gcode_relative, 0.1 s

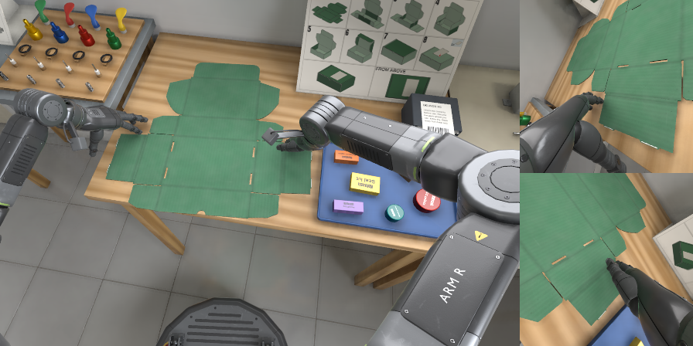R 503 -231 835, -41 -10 -91, 88 22 -42, 30, tips 56 104 74, 27 144 97, 4 154 101, -18 145 97, -39 120 89. L 582 273 817, -4 19 -98, -69 71 17, 96, tips 15 12 123, 23 -120 118, 4 -151 105, -14 -123 115, -32 -111 98. Base. Camera 134 -151 1528, 46 3 -89, 4 -100 -1

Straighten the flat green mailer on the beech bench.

T1 G91 G1 X-4.6 Y1.0 Z0.6 A0.0 B0.0 C0.0 S29.7
T2 G91 G1 X-2.2 Y0.8 Z-0.1
